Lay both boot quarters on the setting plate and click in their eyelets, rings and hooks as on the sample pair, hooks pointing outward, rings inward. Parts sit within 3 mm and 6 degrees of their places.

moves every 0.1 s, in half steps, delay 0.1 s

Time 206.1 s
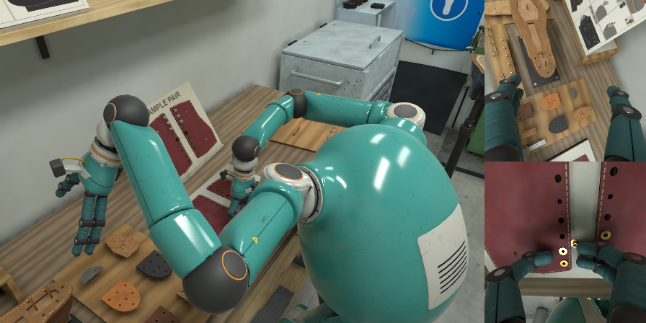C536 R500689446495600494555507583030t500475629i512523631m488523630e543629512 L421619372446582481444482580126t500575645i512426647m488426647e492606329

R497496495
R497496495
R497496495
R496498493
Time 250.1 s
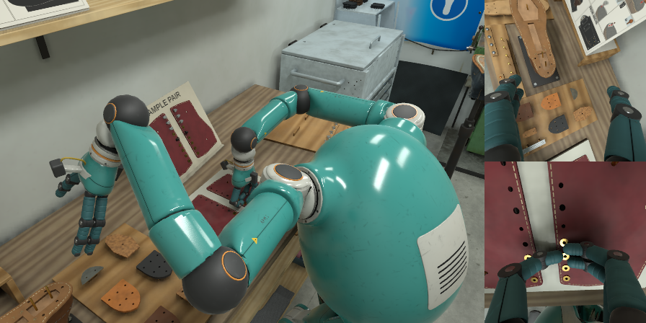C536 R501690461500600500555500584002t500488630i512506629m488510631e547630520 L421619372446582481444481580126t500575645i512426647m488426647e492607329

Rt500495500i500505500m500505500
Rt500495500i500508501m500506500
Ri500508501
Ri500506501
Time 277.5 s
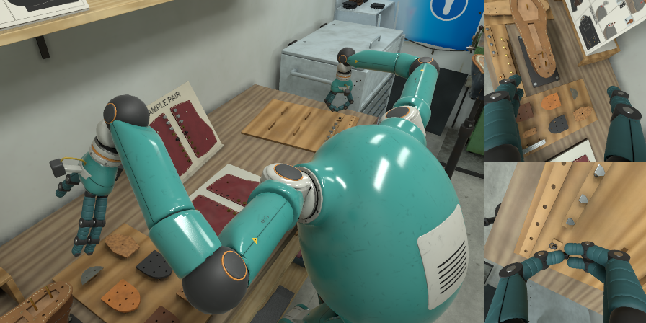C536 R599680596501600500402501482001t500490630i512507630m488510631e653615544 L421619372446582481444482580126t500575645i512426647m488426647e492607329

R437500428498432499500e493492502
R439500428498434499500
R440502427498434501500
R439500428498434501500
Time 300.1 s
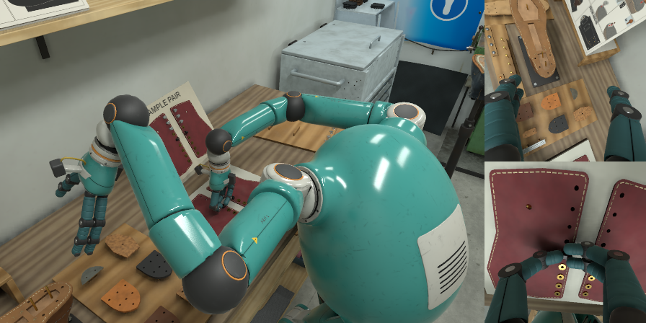C536 R485688456500600500537500593001t500489630i512506630m488509631e539629506 L421619372446582481444481580126t500575645i512426647m488426647e492606329

hold
R500502500t500504498m500497499
R500504500
R500504500
R500504500t500503499m500497499
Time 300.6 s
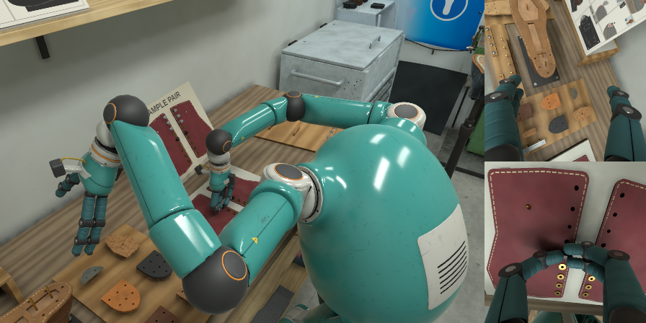C536 R485689456500600500537500593001t500489630i512506630m488509631e539629506 L421619372446582481444481580126t500575645i512426647m488426647e492606329

Rt500501499m500499499
Rt500499500i500501500m500501500
Rt500497500i500503500m500502500
Rt500496500i500504500m500504500
Rt500495500i500505500m500505500
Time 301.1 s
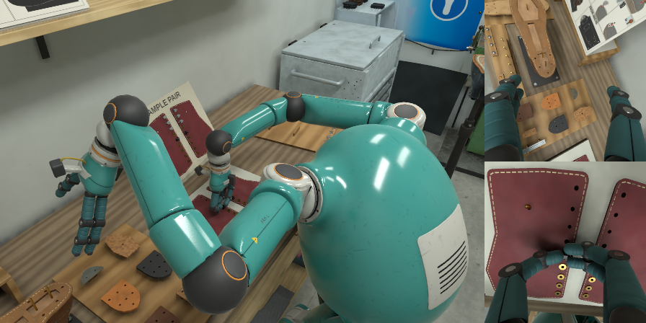C536 R485689456500600500537500593004t500488630i512508630m488510631e539629506 L421619372446582481444482580126t500575645i512426647m488426647e492606329

Rt500494500i500508501m500507500
Rt500496499
Ri500505501m500503500
hold
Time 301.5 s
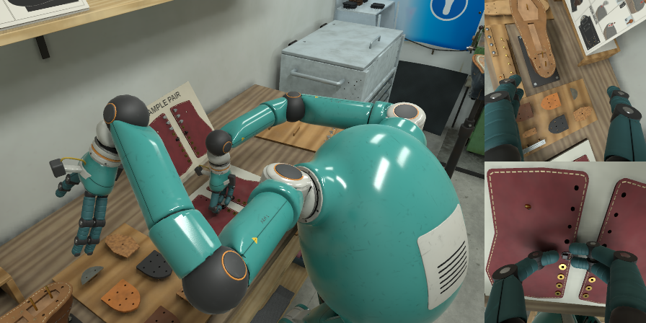C536 R485689456500600500537500593016t500482630i512514630m488516631e539629506 L421619372446582481444482580126t500575645i512426647m488426647e492606329

hold
R500494500i500501500
R500488500
R500474500
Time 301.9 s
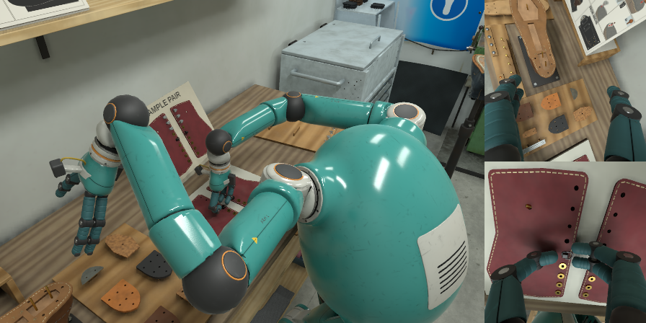C536 R485688455500600500537500593018t500481629i512517631m488517631e539628506 L421619372446582481444482580126t500575645i512426647m488426647e492606329

R501464502t500498500i500503500m500503500
R511464512
R526474524500502500500t500498500
R547482547500506500500
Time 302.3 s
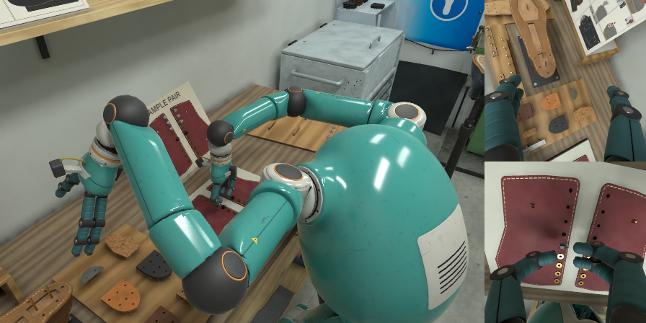C536 R486681457500600500537500593022t500480629i512519631m488519631e540625508 L421619372446582481444481580126t500575645i512426647m488426647e492606329

R564492566500508500500
R581496581500508500500
R591498589501510498500
R595500590499510498500
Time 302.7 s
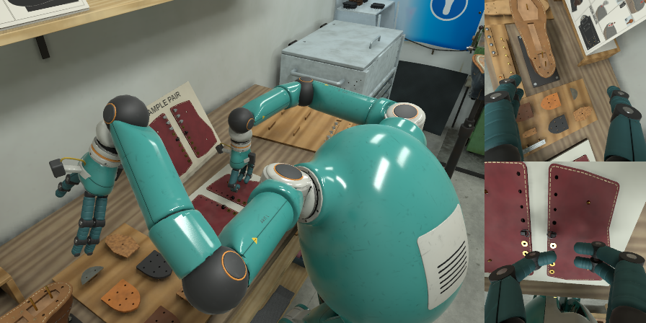C536 R501680472499600500543500590023t500479629i512520631m488520631e550624524 L421619372446582481444481581126t500575645i512426647m488426647e492606329

R593500589499510498500
R592500591501510498500
R594500592501510498500
R595502590501510498500
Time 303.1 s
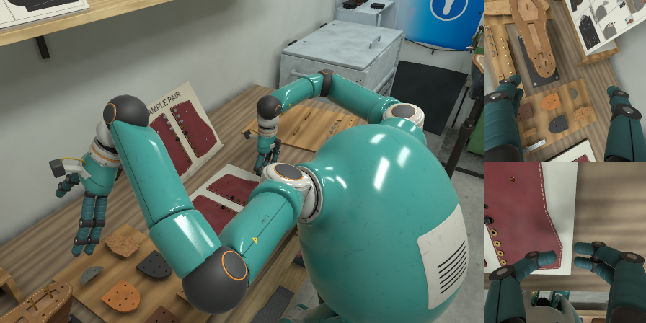C536 R522679491499600500550501587023t500479629i512520631m488520631e571625543 L421619372446582481444481581126t500575645i512426647m488426647e492606329

R593502589501510498500
R593502589501510498500e636488539
R593500589501510498500e640484526
R593500589501510498500e642484512
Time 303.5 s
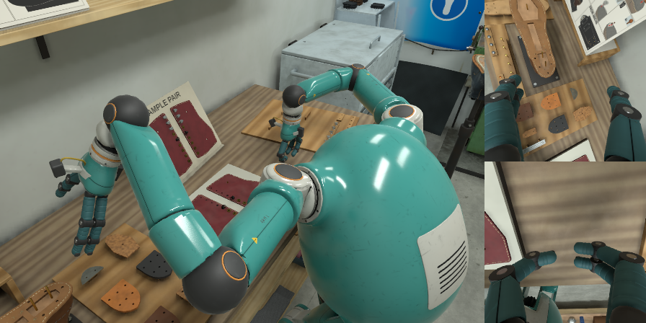C536 R545680513499600500557501582023t500479629i512520631m488520631e607624555 L421619372446582481444481581126t500575645i512426647m488426647e492607329

R593498589501510498500e642482497
R598498586500510500500e645472479
R602500581500510500500e639466465
R607498577501510498500e635462451
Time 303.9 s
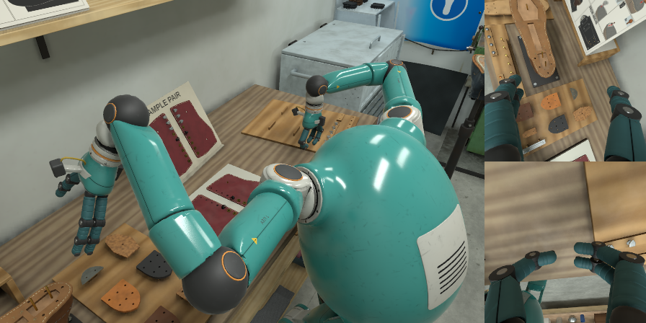C536 R564679530499600500562501578023t500479629i512520631m488520631e631620553 L421619372446582482444481581126t500575645i512426647m488426647e492607329

R606502564501510498500e615460441
R595508552500508500500
R579520537500506500500
R555528526501504498500
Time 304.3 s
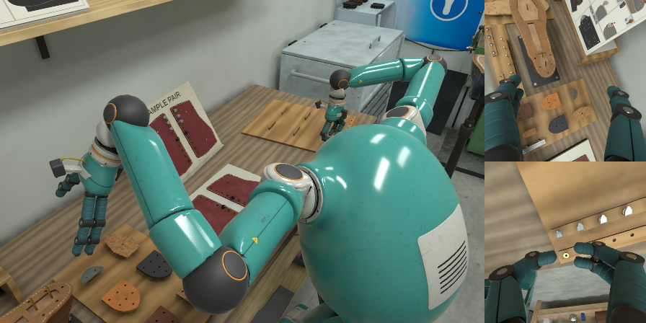C536 R587682543499600500567501574023t500479629i512520631m488520631e661610538 L421619372446582481444481580126t500575645i512426647m488426647e492606329

R535530516501504498500
R517526507
R504520501
R500514500
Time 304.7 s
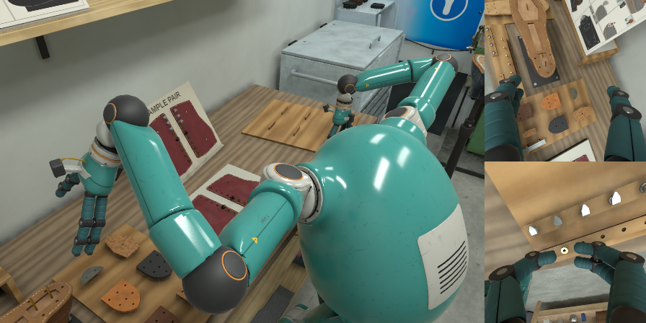C536 R592687545500600500569500573023t500479629i512520631m488520631e663609536 L421619372446582481444481580126t500575645i512426647m488426647e492606329

R500510500
hold
hold
hold
R498508499t500502500i500499500m500499500
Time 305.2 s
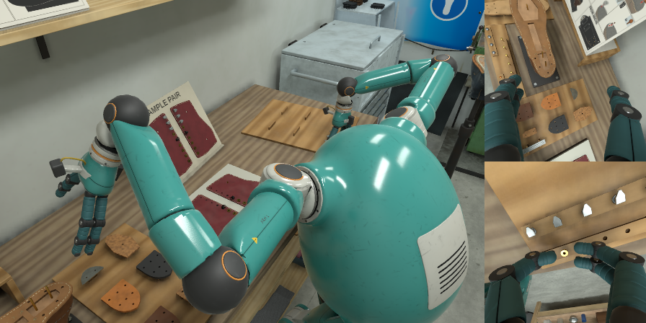C536 R592688545500600500569500573023t500479629i512520631m488520631e663610537 L421619372446582481444482580126t500575645i512426647m488426647e492606329

R499514498t500504499i500498499m500497499
R499516498t500501500i500499500m500499500
R500512500t500502499i500498499m500498499
R500508500
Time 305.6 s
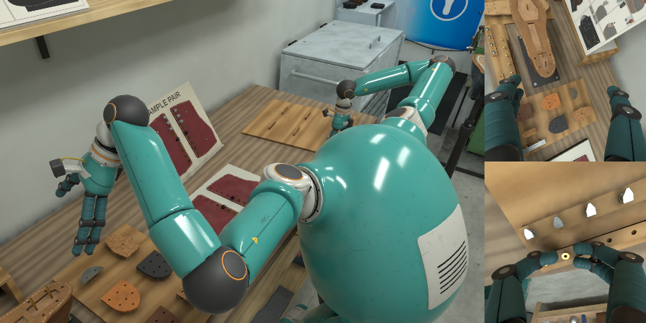C536 R592691545500600500569500573019t500482629i512518630m488518631e662611537 L421619372446582481444482581126t500575645i512426647m488426647e492606329

R500504500t500502499
R500502500
R500502500t500499501i500500501
Rt500501500i500499500m500498500
